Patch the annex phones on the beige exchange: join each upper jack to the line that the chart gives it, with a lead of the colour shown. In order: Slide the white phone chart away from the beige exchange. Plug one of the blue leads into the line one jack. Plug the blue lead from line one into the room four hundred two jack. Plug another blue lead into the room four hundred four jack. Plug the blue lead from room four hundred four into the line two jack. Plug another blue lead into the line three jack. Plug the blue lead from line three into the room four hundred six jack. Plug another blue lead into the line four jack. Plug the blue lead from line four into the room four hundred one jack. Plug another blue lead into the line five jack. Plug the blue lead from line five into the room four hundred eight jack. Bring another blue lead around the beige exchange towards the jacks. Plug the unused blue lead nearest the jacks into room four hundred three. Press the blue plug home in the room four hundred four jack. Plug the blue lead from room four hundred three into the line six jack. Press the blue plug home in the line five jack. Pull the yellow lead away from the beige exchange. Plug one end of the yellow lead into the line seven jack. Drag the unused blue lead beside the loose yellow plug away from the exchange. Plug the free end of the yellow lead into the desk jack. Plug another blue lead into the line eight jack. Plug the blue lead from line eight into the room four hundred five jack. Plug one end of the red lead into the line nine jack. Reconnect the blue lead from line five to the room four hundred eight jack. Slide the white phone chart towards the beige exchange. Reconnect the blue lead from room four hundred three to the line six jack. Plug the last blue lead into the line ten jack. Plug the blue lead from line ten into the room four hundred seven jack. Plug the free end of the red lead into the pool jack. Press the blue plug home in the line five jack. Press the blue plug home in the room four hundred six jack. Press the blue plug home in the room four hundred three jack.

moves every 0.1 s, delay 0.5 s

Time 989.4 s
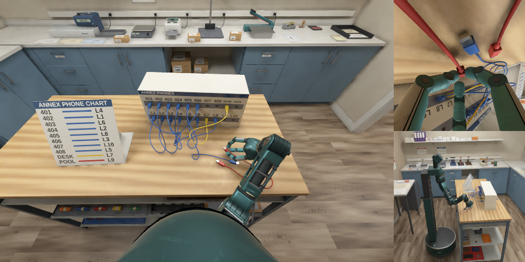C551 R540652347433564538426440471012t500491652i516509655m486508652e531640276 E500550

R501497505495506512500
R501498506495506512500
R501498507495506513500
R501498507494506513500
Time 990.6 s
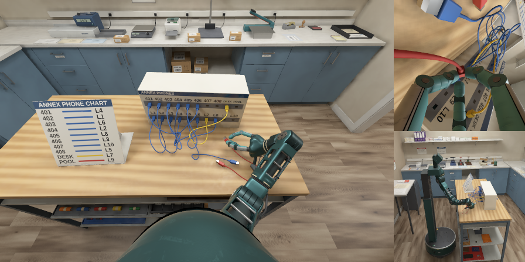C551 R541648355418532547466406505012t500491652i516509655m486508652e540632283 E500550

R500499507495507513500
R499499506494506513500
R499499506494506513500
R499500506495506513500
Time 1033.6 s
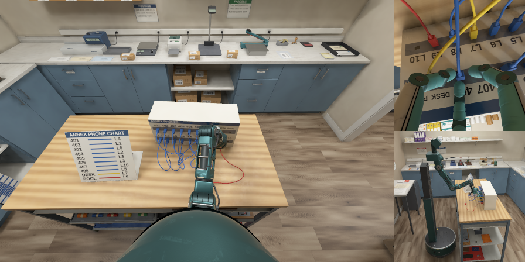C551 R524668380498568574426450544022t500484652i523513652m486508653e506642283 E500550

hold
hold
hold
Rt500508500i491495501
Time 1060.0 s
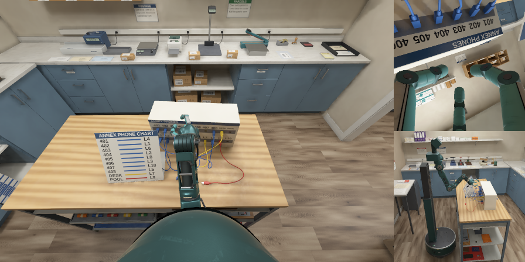C551 R482639373462531587432427497042t500471652i525514652m475514652e499648270 E500550

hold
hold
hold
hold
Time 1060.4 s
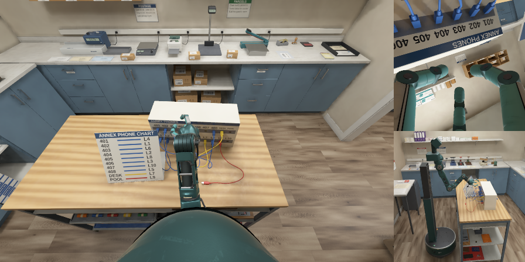C551 R482639373462531587432427497042t500471652i525514652m475514652e499648270 E500550

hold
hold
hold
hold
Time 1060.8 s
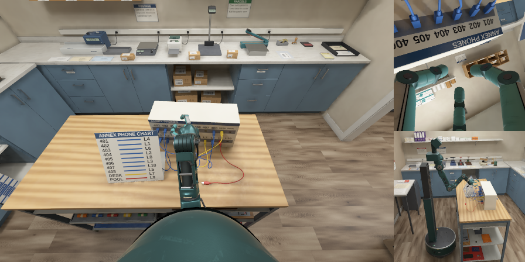C551 R482639373462531587432427497042t500471652i525514652m475514652e499648270 E500550

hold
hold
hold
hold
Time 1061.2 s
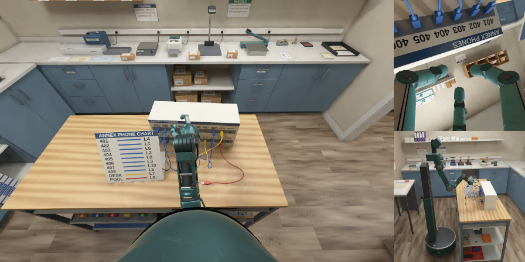C551 R482639373462531587432427497042t500471652i525514652m475514652e499648270 E500550

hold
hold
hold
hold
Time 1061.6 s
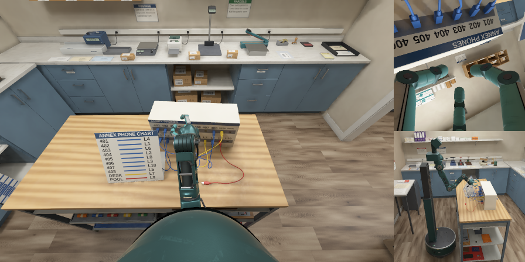C551 R482639373462531587432427497042t500471652i525514652m475514652e499648270 E500550

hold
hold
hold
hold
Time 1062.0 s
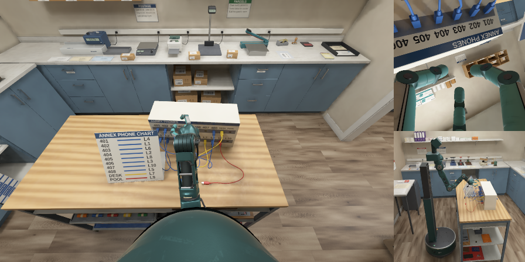C551 R482639373462531587432427497042t500471652i525514652m475514652e499648270 E500550

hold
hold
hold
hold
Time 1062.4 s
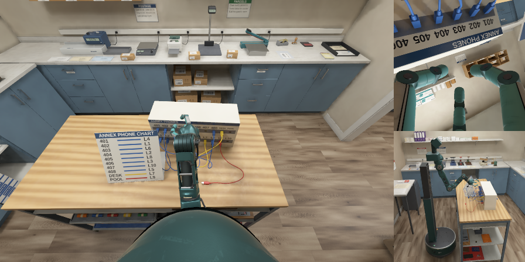C551 R482639373462531587432427497042t500471652i525514652m475514652e499648270 E500550

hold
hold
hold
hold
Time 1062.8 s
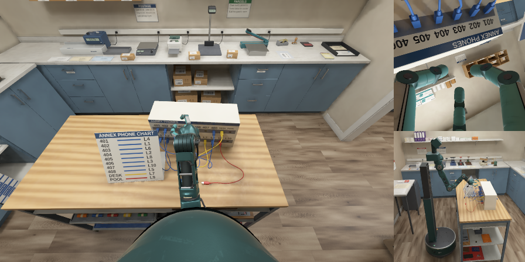C551 R482639373462531587432427497042t500471652i525514652m475514652e499648270 E500550

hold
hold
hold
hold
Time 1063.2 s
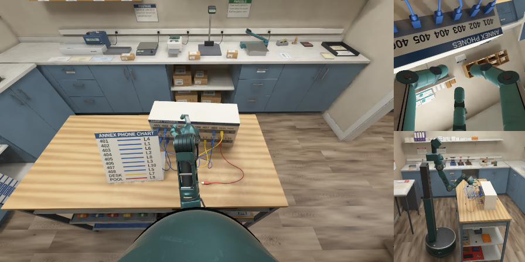C551 R482639373462531587432427497042t500471652i525514652m475514652e499648270 E500550

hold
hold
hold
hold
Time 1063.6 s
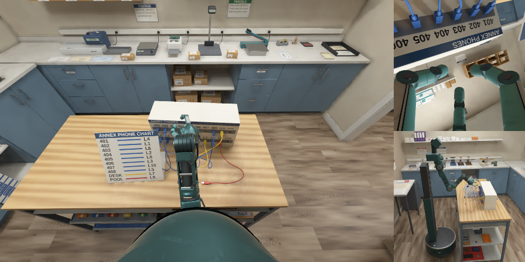C551 R482639373462531587432427497042t500471652i525514652m475514652e499648270 E500550

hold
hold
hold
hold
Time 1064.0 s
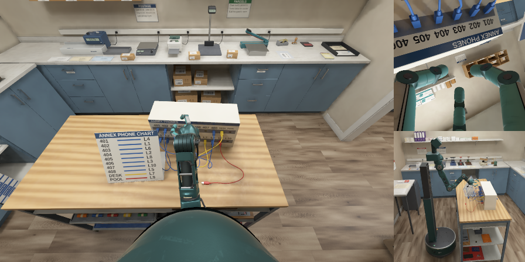C551 R482639373462531587432427497042t500471652i525514652m475514652e499648270 E500550

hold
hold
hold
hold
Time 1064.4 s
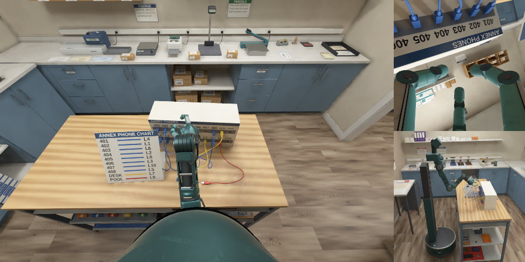C551 R482639373462531587432427497042t500471652i525514652m475514652e499648270 E500550

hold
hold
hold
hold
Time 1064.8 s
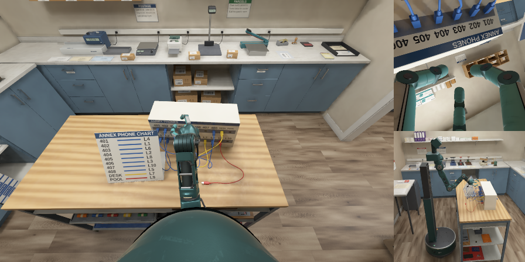C551 R482639373462531587432427497042t500471652i525514652m475514652e499648270 E500550

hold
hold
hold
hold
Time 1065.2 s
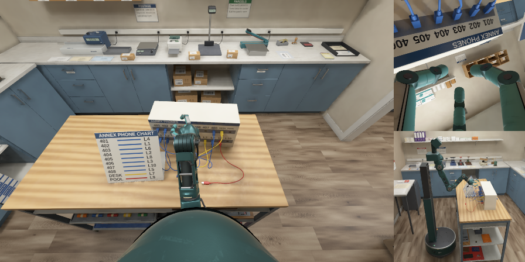C551 R482639373462531587432427497042t500471652i525514652m475514652e499648270 E500550

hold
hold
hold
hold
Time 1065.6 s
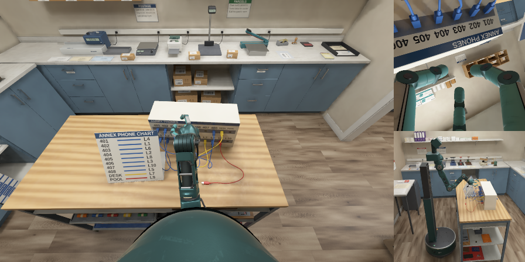C551 R482639373462531587432427497042t500471652i525514652m475514652e499648270 E500550

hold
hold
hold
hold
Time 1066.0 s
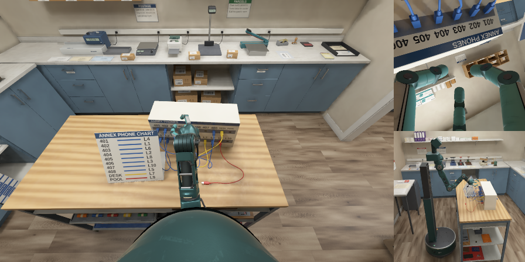C551 R482639373462531587432427497042t500471652i525514652m475514652e499648270 E500550

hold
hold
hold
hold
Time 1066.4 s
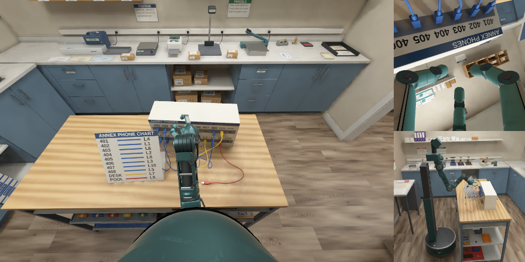C551 R482639373462531587432427497042t500471652i525514652m475514652e499648270 E500550

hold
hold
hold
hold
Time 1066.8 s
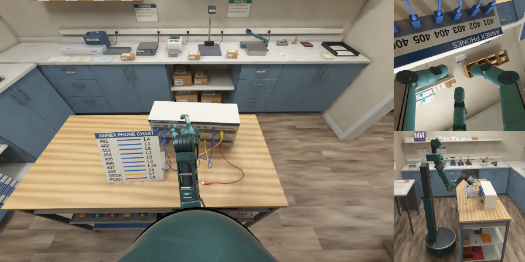C551 R482639373462531587432427497042t500471652i525514652m475514652e499648270 E500550

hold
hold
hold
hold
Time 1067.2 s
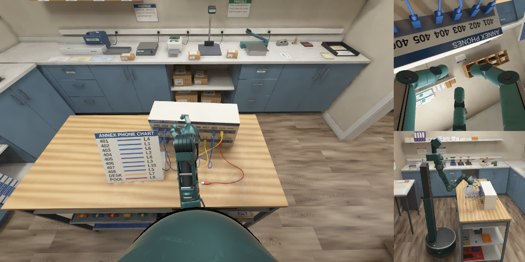C551 R482639373462531587432427497042t500471652i525514652m475514652e499648270 E500550

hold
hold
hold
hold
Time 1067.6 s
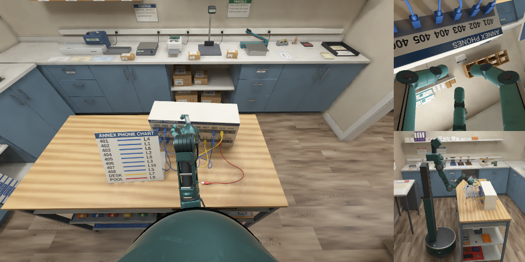C551 R482639373462531587432427497042t500471652i525514652m475514652e499648270 E500550

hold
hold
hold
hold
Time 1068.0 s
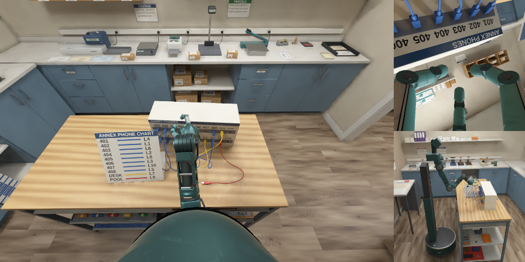C551 R482639373462531587432427497042t500471652i525514652m475514652e499648270 E500550

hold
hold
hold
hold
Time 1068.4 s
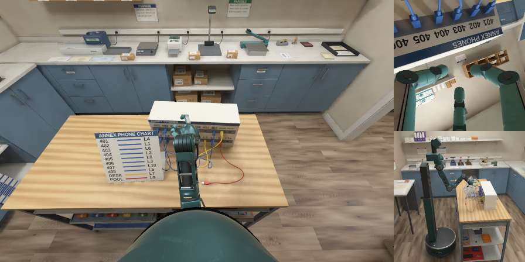C551 R482639373462531587432427497042t500471652i525514652m475514652e499648270 E500550

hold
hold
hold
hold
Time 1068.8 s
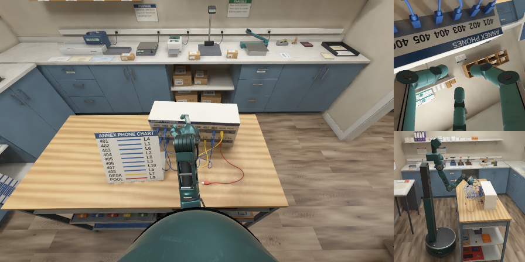C551 R482639373462531587432427497042t500471652i525514652m475514652e499648270 E500550

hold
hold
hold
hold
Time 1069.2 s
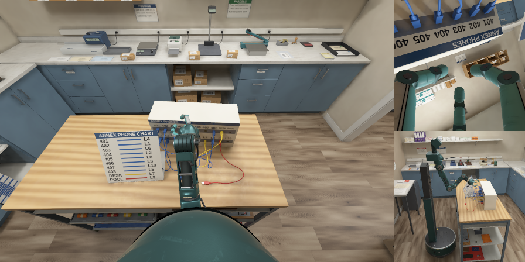C551 R482639373462531587432427497042t500471652i525514652m475514652e499648270 E500550

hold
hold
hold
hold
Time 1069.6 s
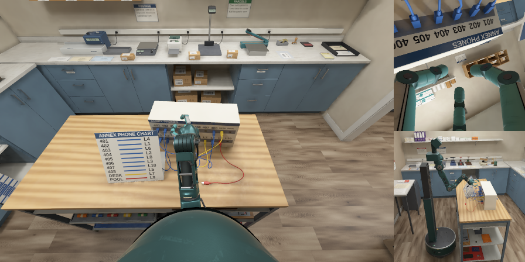C551 R482639373462531587432427497042t500471652i525514652m475514652e499648270 E500550

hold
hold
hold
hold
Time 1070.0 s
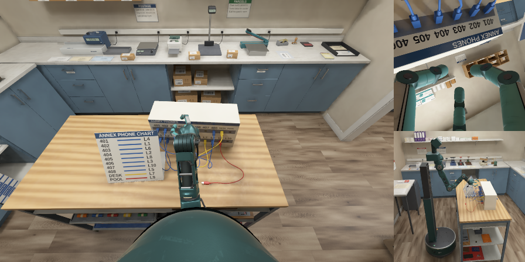C551 R482639373462531587432427497042t500471652i525514652m475514652e499648270 E500550

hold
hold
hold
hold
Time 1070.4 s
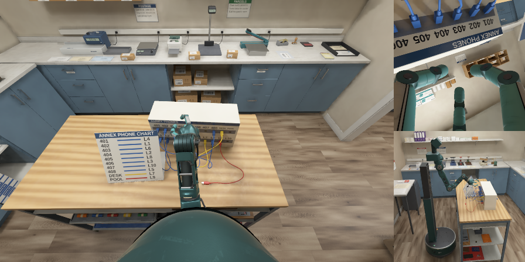C551 R482639373462531587432427497042t500471652i525514652m475514652e499648270 E500550

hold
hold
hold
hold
